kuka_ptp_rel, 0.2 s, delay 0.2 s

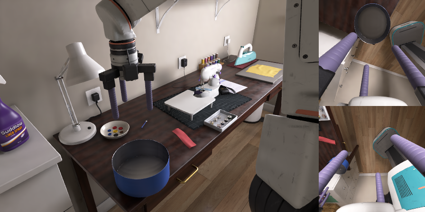R joints 137 27 78 108 98 107 -138, 432 -8 377, 0 0 -100, 0 -100 0, 116. L joints 155 -11 -48 110 50 -75 -43, 458 494 296, 0 0 -100, -11 -99 0, 96. Torso joints 655. Camera -68 402 585, 88 1 -48, -1 -100 -4

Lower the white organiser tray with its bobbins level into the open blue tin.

R: PTP_REL {A1 0.45, A2 1.91, A3 -0.65, A4 1.07, A5 -0.44, A6 0.49, A7 -1.12}
L: PTP_REL {A1 -0.83, A2 -2.30, A3 4.72, A4 -0.34, A5 1.53, A6 0.81, A7 0.47}
L: GRIP(74.6)
